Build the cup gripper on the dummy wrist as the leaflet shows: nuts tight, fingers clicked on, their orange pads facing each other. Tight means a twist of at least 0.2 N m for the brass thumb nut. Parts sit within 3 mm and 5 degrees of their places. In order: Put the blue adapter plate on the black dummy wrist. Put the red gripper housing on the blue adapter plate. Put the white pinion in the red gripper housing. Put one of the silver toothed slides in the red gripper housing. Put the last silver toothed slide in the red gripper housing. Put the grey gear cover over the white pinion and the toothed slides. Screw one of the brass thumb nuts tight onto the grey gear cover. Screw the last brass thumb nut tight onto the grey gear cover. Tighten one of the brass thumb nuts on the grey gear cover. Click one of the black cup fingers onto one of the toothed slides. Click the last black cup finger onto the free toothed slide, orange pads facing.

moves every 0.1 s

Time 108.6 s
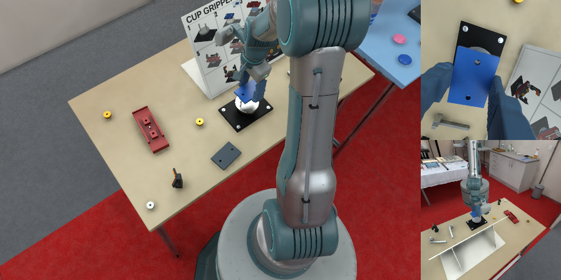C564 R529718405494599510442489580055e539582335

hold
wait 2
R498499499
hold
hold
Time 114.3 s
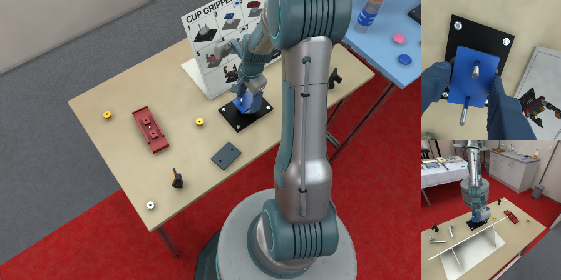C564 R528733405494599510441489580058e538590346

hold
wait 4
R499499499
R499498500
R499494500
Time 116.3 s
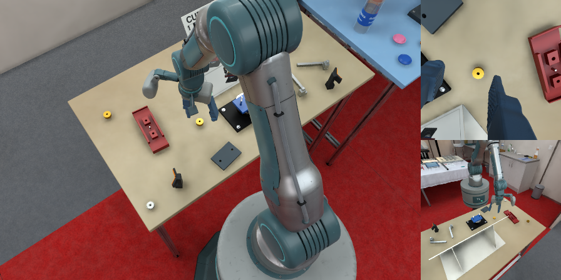C564 R483726382496600502401496512066e515585332

R432501484499465498500
R435508488499468498500
R439515490500473499500
R450521493500478500500
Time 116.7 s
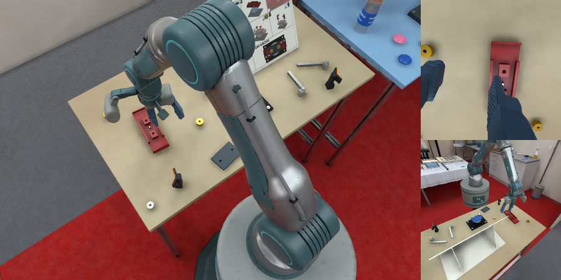C564 R456729377500600500405500469066e499593331

R461522496500483500500
R474518498500489500500
R484512498500493501500
R494505498
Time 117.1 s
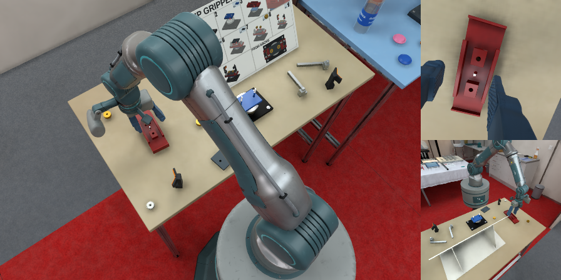C564 R444737376501600500412501452066e490601333

hold
hold
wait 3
R501498500
R502498501
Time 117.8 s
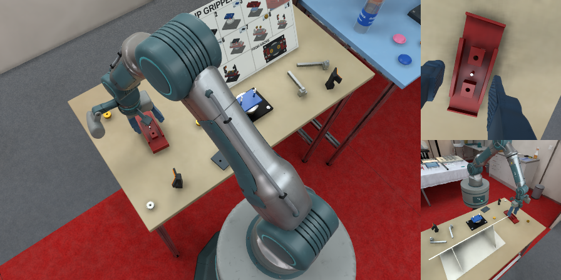C564 R443738376500600500413500451066e489601333

hold
hold
hold
R502500497
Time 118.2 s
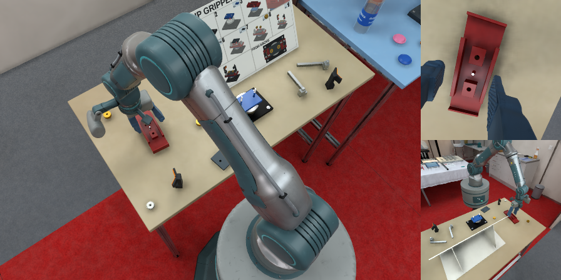C564 R444738376500600500413500451066e490601333

R503502496
R502504496
R502506498
R502509499
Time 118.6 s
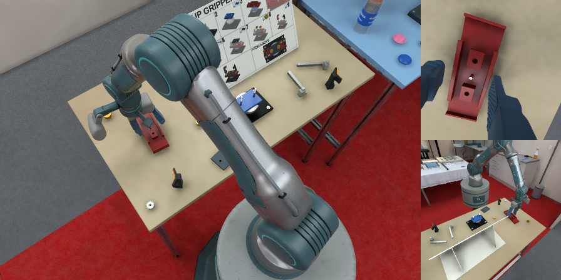C564 R444740375500600500413500451066e489601333

R503511499
R502510499
R501507500
R500504500
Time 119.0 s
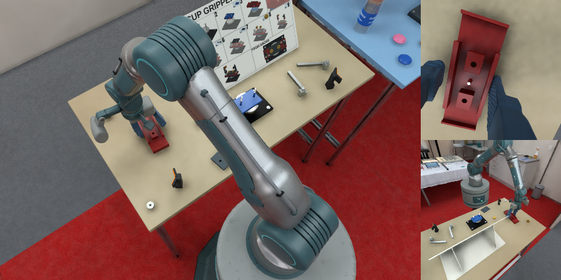C564 R444744375500600500413500451066e487604335

R501503500500499500460
R502501500500499500460
R503500501500500500460
R502499501500500500460
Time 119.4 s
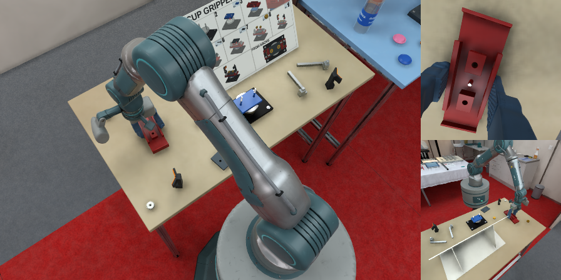C564 R445745375500600500413500451058e487605336

R502499500500500500490
R501499500500500500490
R501499500500500500490
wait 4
R503493500500501500500
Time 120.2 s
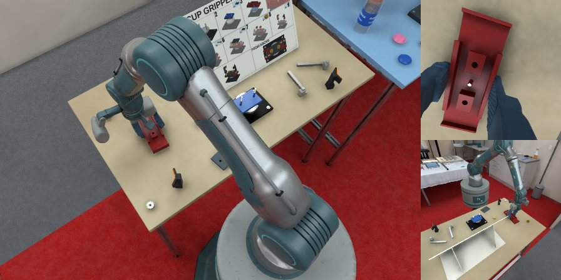C564 R445745376500600500413500451058e487605336

R506486501500502500500
R514473505501505500500
R524462508501510500500
R537452513500516500500
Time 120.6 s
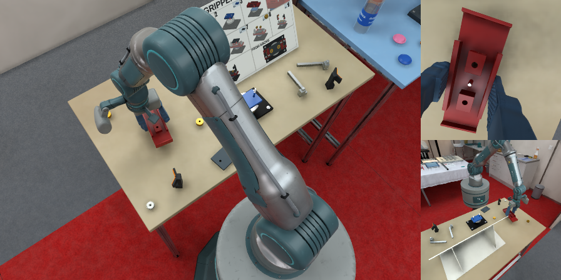C564 R451734378499600500408500460058e493599334

R547449517500521500500
R557448521500526499500
R563451523500530499500
R566461524500532499500
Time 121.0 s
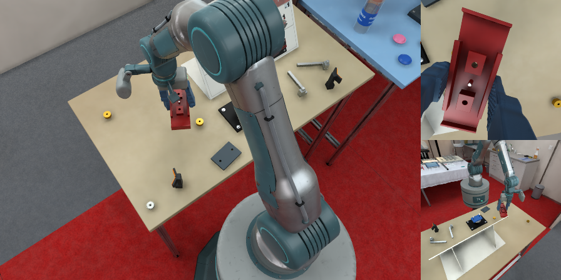C564 R473715387499600500400499496058e510586330

R566475523500533499500
R565489522500534498500
R563496521500534498500
R562498520500533499500
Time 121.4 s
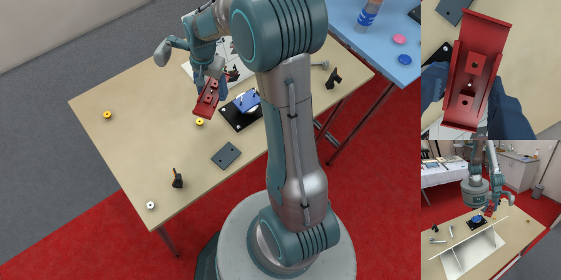C564 R498711395499600499409499542058e524582330

R561497520500531499500
R557498518500528499500
R550501516500525498500
R540508513500520498500
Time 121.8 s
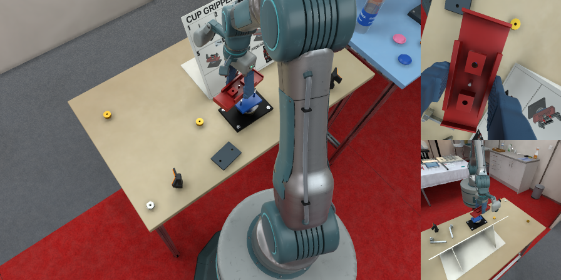C564 R518711402499600499428499570058e534582334

R531514511500515499500
R520514507500510499500
R512510504501507499500
R505503500
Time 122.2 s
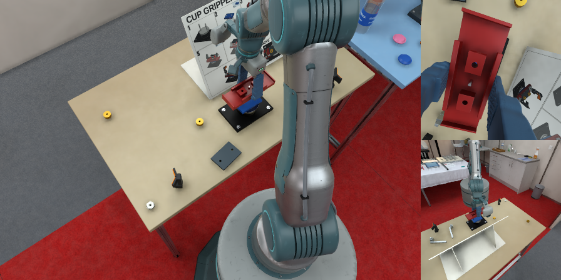C564 R528717406499600500441500581058e537585339

hold
R500497499
hold
R500498499499500500500
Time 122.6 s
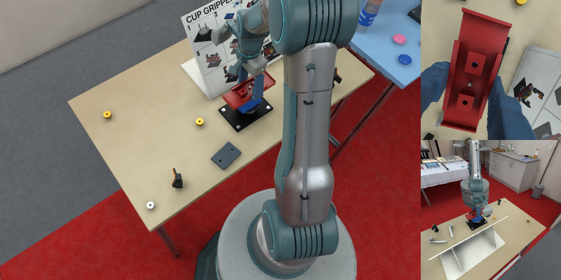C564 R528717406500600500441500581058e537585339

hold
hold
R500498498
R499500497
R499502497
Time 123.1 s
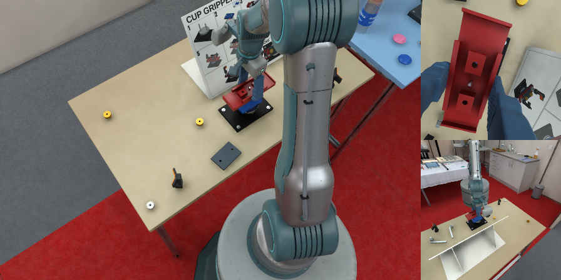C564 R528718405499600500441500581058e537585339

R499502498499500499500
R500502499
R500503499
R500504499
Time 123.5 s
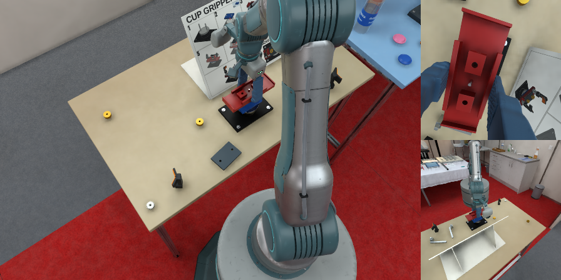C564 R528720405500600499441501581058e537586341

R500504499
R500503499
R500504499
R500504499
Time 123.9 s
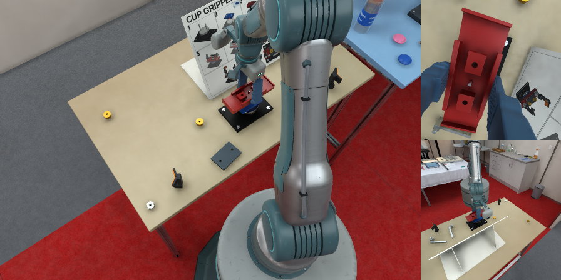C564 R528723405500600499441501581058e537587342

R500502499500500500500
R500500498
R500499498
R500500498
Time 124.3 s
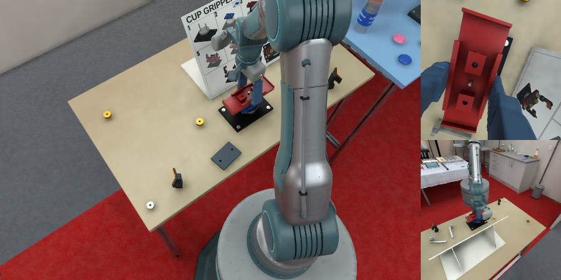C564 R528724405500600499441501581058e537588343

hold
hold
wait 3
R499497498
hold
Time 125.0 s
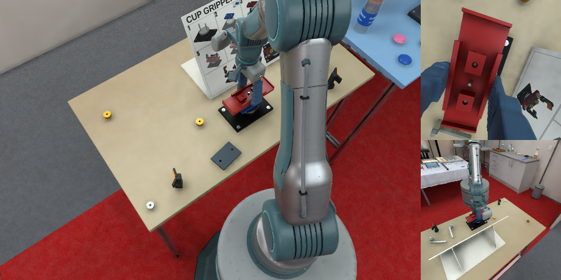C564 R528724405500600499441501581058e537588343

hold
hold
R500501499500500500500
R500505499
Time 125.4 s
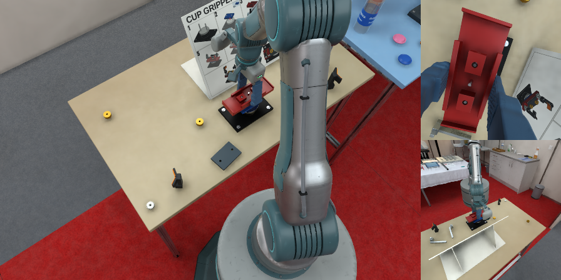C564 R528725405500600499441500581058e537588343

R501508499
R501508499
R501507498
R500505498
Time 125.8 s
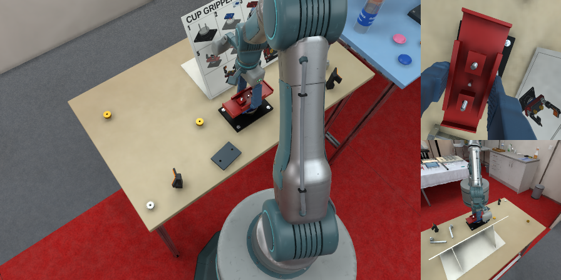C564 R528729405500600500441500581058e537590345

R499503498
R499501499
hold
R500500500
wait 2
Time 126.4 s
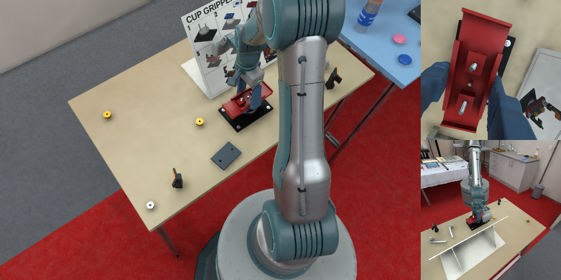C564 R528730405500600500441500581058e536591347

R500498499
hold
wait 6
R500499499500500500514
R500499499500500500510
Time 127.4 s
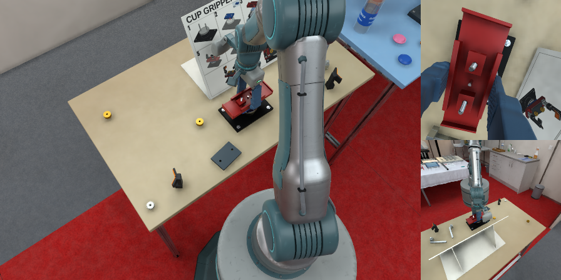C564 R528730405500600500441500581063e536591346

hold
hold
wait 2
R499499499
R499499500
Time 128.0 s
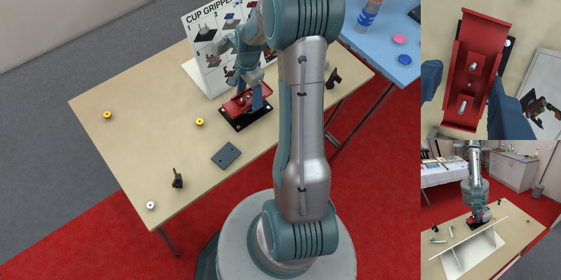C564 R528730405500600499441500581068e536591347

R499494499
R499487498
R498475497
R496468495
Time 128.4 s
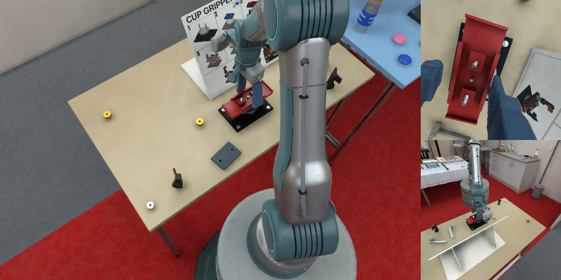C564 R527724405500600500441500581068e536588344

R490471488501500500500
R482480479501499500460
R473489468501499501460
R466495460501499501460
